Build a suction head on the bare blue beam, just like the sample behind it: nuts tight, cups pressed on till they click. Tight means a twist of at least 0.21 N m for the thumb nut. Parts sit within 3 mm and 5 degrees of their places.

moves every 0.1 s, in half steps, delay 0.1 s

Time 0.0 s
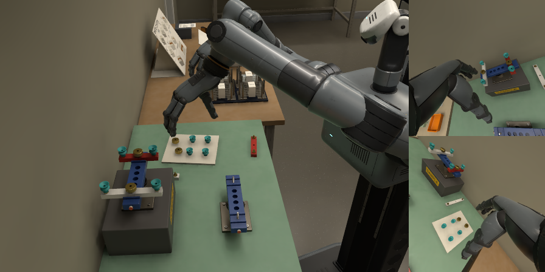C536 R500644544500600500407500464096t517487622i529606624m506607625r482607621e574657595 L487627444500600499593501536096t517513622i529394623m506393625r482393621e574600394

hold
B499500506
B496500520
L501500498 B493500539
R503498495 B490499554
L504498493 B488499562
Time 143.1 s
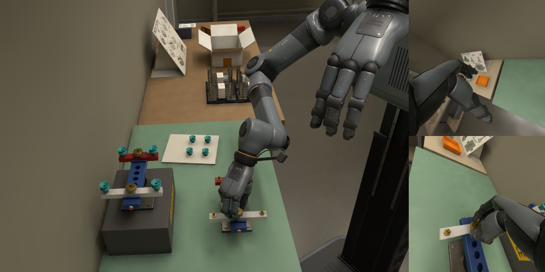C536 R514693430501600500431501428018t517530623i525564624m506563624r486543556e545643538 L548574367501600499565500576096t517513622i529394623m506393625r482393621e646553366

R502498498502550500500
R502498498502546500500e515516460
R502498498502546500500
R501498496502548500500
R500498496500548500500
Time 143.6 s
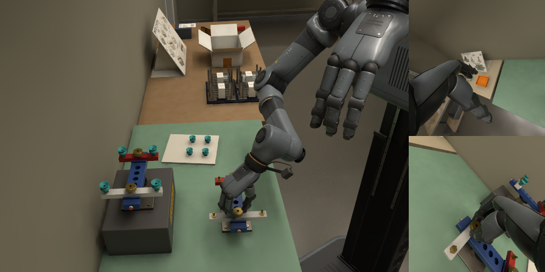C536 R514693430501600500405501469017t517529623i525564624m506563624r486543556e551649528 L548574367501600499566500576096t517513622i529394623m506393625r482393621e646553366

R500498496500546502500
R501498496502532502500
R501498496502514500500
hold
hold
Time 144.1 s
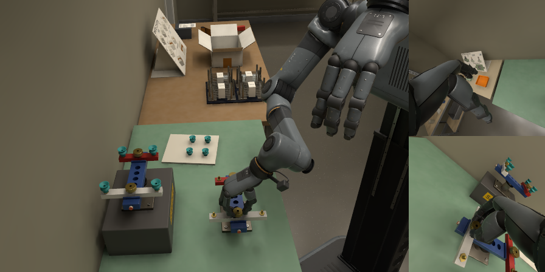C536 R514693429500600500400500500018t516529623i525564624m506563624r486543556e555652519 L548574367501600499565500576096t517513622i529394623m506393625r482393621e646553366

R500498496500520500500
R500498496500536500500 L502500498
R501498496500526500500
R500498496500510500500
R500498498
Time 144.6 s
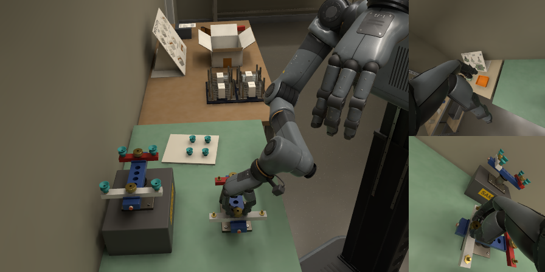C536 R514693429500600500401500517018t516529623i525564624m506563624r486543556e557653514 L548574367500600499565500576096t517513622i529394623m506393625r482393621e646553366

hold
R502498498500504500500
R500498496500520500500e502496480
R500498496500534500500
R500498498500526500500
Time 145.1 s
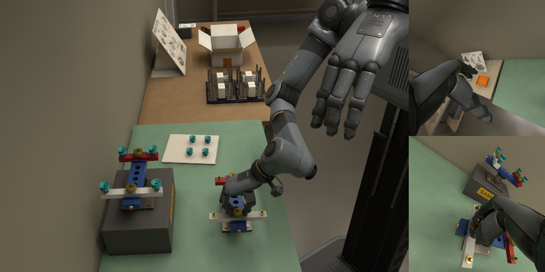C536 R514693429500600500403500524018t516529623i525563624m506563624r486543556e557653512 L548574367501600499565500576096t517513622i529394623m506393625r482393621e646553366

hold
hold
hold
R500498498500520500500
R500498498500538500500 L500500500
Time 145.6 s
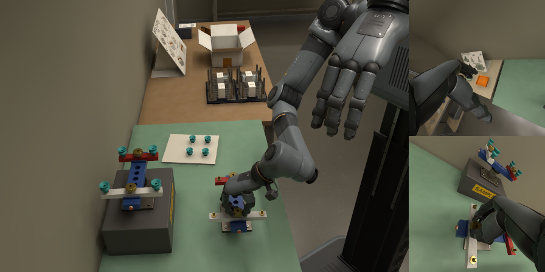C536 R514693429500600500406500534018t515529623i525563624m506563624r486543556e558653509 L548574367501600499565500576096t517513622i529394623m506393625r482393621e646553366

R500498498500528498500
hold
R502498498500502500500t508529488i499486495
hold
R502498498500504500500
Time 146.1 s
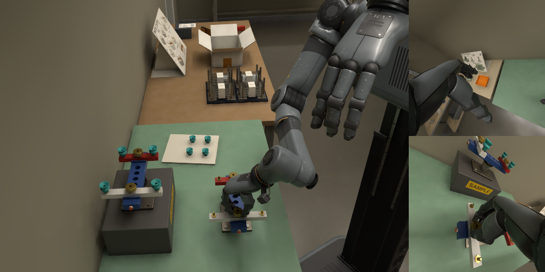C536 R514693429500600500414500550018t514529623i525563624m506564625r486543556e560652504 L548574367501600499565500576096t517513622i529394623m506393625r482393621e646553366

R500498498500520500500
R500498498500534500500
R502498498500526500500
hold
hold
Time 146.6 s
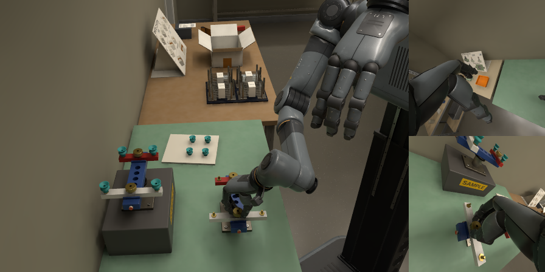C536 R514693429500600500423500564018t515529623i525563624m506564625r486543556e562652499 L548574367501600499565500576096t517513622i529394623m506393625r482393621e646553366

Rt509529489m500483492
R502498498500504498500
R500498498500522498500
R498498498500536500500e531494454
R500498498500526500500
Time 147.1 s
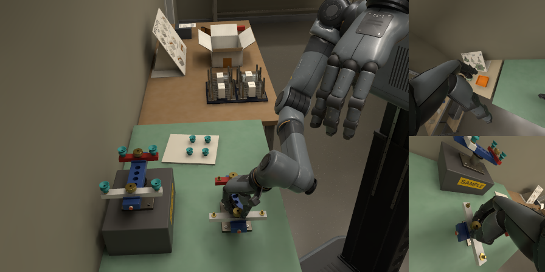C536 R514693429500600500428500569018t515529623i525563624m506563624r486543556e563651497 L548574367501600499565500576096t517513622i529394623m506393625r482393621e646553366

R502498500500512500500e518500482
hold
hold
R502498498500500500500t508523493i499490497m500487495
R502498498500498500500t503508498i500497499m500495498e490498503
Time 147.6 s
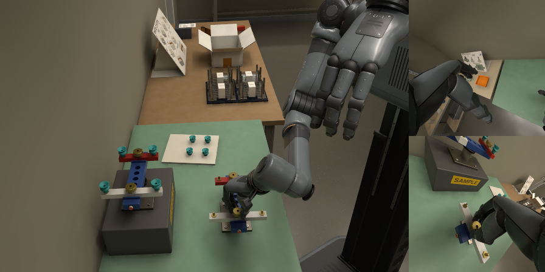C536 R514693429500600500436500577018t515529623i525563624m506563624r486543556e567651492 L548574367501600499565500576096t517513622i529394623m506393625r482393621e646553366

R502498498500496500500t500499500i500501500m500501500e487498508
R502498498500494500500t500499500i500501500e489498507
R502500498500486500500t500498500i500501500m500501500e492502513
R502500500500474500500t500498500i500501500m500501500
R502500500498444500500t500494500i500505500m500505499r500499502
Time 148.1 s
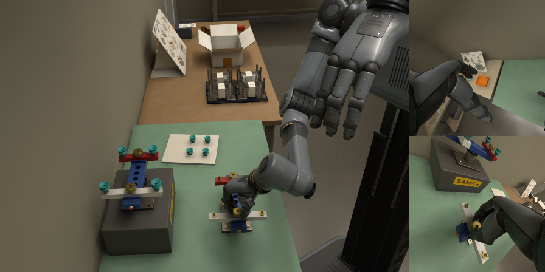C536 R514693429500600500431500572023t515527623i525566625m506567625r486543556e565651494 L548574367501600499565500576096t517513622i529394623m506393625r482393621e646553366

R500500500498414500500t501493500i501509500m500508499r500498505
R502500502500402500500t502495500i501507500m500507499r500497506
R502500504500402500500i500503500m500503500r500498507
R500500504498400500500t501500500r500499505
R500500502498398500500m500498500r500500504
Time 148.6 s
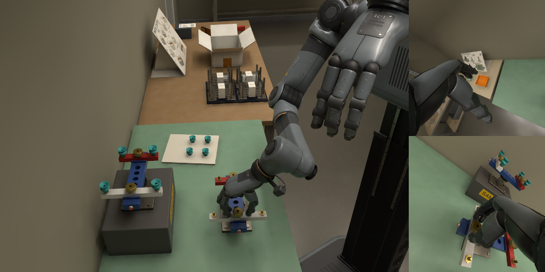C536 R514693429500600501400500506037t516520623i526574625m506575624r487540562e559655515 L548574367500600499565500576096t517513622i529394623m506393625r482393621e646553366

R502500502498400500500e456468588
R502500502498400500500
R500500502498400498500
R498500502498400498500
R498498502496400499500
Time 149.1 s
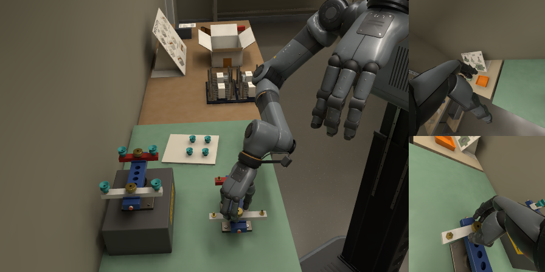C536 R515694429500600501437501422036t516520623i526573625m506573624r487540566e548645537 L548574367500600499565500576096t517513622i529394623m506393625r482393621e646553366

R496498502498400498500
R494500503498404498500
R494498501498408498500
R496496500500410498500
R498496498500412498500
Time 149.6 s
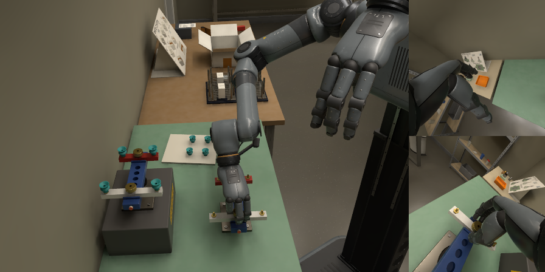C536 R514694430499600501523501403036t516520623i526573625m506573624r487540566e533627536 L548574367500600499565501576096t517513622i529394623m506393625r482393621e646553366

R500494498498436498500
R500494498498470498500
R498498502500490498500
R500498502
R500498500502500500500
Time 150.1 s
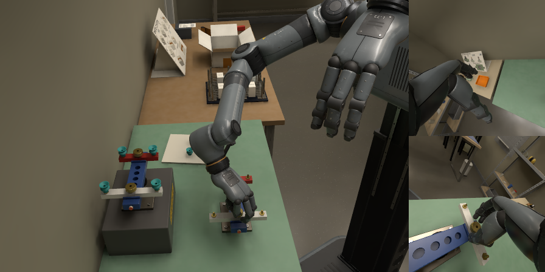C536 R514693430500600499565499424036t516520623i526573625m506573624r487540566e531625525 L548574366500600499565500576096t517513622i529394623m506393625r482393621e646553366

hold
hold
R500500500500500500500
Rt500501500i500499500m500499500
Rt500504500i500495500m500495500
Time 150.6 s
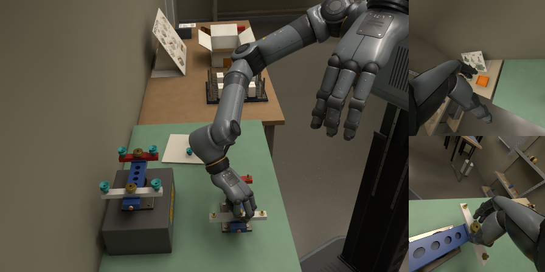C536 R514693430500600500566500424036t516520623i526573625m506573624r487540566e531625525 L548574367501600499565500576096t517513622i529394623m506393625r482393621e646553366

R498500500
R498500498t500504500i500495500m500495500
Rt500504500i500495500m500495500
R500500500500502500500i500495500m500495500
Rt500499500i500495500m500495500
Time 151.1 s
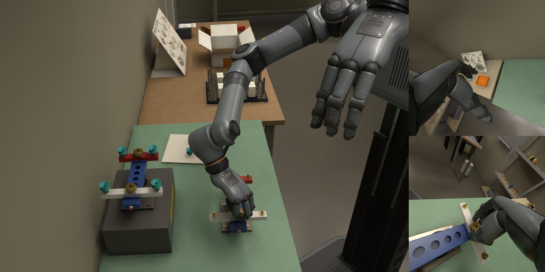C536 R514693430500600500565500424024t517525623i525566625m506566624r487540566e531625524 L548574367501600499565500576096t517513622i529394623m506393625r482393621e646553366

Ri500497500m500495500
R502500500500502500500t501504499m500499499
R500500500t502517496i499494498m500495497r500500498
R500500502500502500500t503528492i499488496m500490495r500500497
R500500500500502500500m500489495
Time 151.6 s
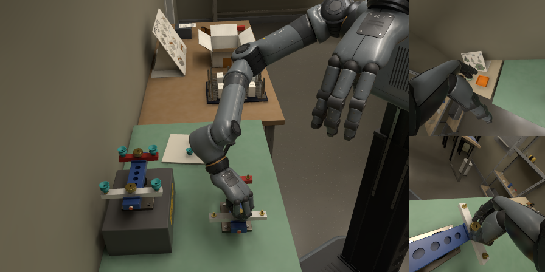C536 R514693430500600500564500423020t516526623i525563625m506563624r487540565e531625525 L548574367500600499565500576096t517513622i529394623m506393625r482393621e646553366

R502500500500504500500t503526491i499486495m500487495r500500497
R502498498500518500500t504529489i499484494m500486494r500500497
R502500498500534500500
R502500500500544500500t506530489r500500497
R500500500500548500500
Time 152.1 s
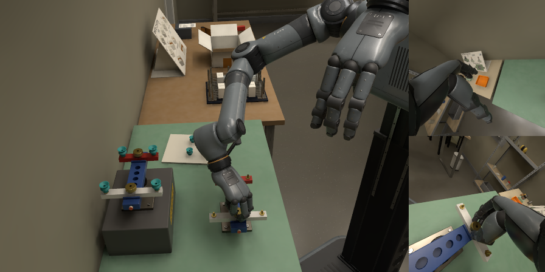C536 R514693430500600500549500413019t513527623i525562624m506563624r487540561e531625528 L548574367500600499565500576096t517513622i529394623m506393625r482393621e646553366

R500500498500548500500
R498500498500546500500t509530489i499488496m500484493r500501498
R496500499500530500500
R498498498500512500500
Rr500501499
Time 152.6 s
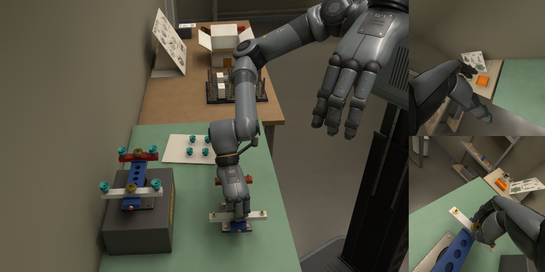C536 R514693430500600500517500401018t513527623i525560624m506563624r487541558e533626536 L548574367500600499565500576096t517513622i529394623m506393625r482393621e646553366

hold
R498500500500502500500
R498500500500516500500t510531489r500501499
R498498498500534500500
R498498498500530500500
Rt511531488
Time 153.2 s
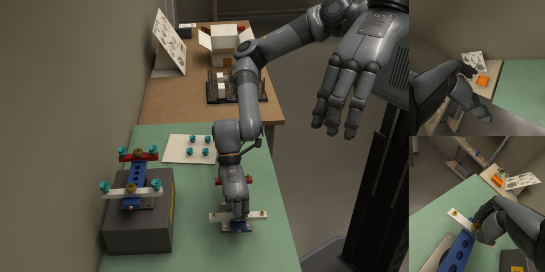C536 R514693430500600500504500400017t513527623i525560624m506564624r486543556e534628538 L548574367500600499565500576096t517513622i529394623m506393625r482393621e646553366

hold
hold
R496498499500522500500
R496498499500538500500t512531488
R498498500500528500500
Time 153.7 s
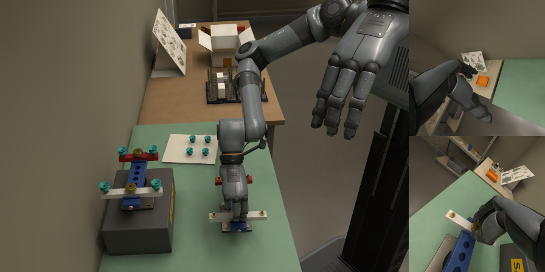C536 R514693430501600500494500400018t513527623i525560624m506564624r486543556e535630539 L548574367500600499565500576096t517513622i529394623m506393625r482393621e646553366

R496498500500512500500
hold
Rt503527489m500482491
Rt502520493i499493497m500486494
Rt500507498i500497499m500495498
Rt500499500i500501500m500501500
Rt500499500i500501500m500501500
